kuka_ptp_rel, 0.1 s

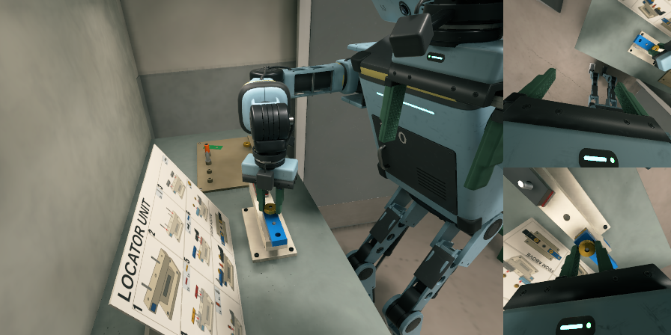R joints 115 8 -87 81 -90 94 -157, 510 13 984, 0 -1 -100, -77 64 -1, 29. L joints 149 51 -89 97 118 -115 52, 432 292 1239, 0 0 -100, 0 -100 0, 110. Torso joints 432. Base. Camera 721 501 1407, -28 -81 -51, -93 36 -5

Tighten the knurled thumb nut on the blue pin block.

R: PTP_REL {A1 -0.05, A2 0.11, A3 0.08, A4 0.36, A5 -0.15, A6 -0.06, A7 12.84}
R: GRIP(0.0)
L: PTP_REL {A1 0.02, A2 0.04, A3 0.01, A4 0.06, A5 0.02, A6 0.00, A7 0.03}
